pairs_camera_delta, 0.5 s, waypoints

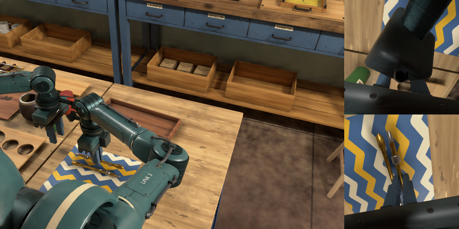R -232 139 1053, -4 77 63, 33 -59 74, 7. L -361 66 1058, -4 77 63, -33 59 -74, 30. Base. Camera 816, 4 -77 -63

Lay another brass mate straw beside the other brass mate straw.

R: position x=-1 y=+13 z=+8 grip=-7 | L: position x=+0 y=+0 z=+0 | base forward=+0 left=+0 turn_left=+0.0
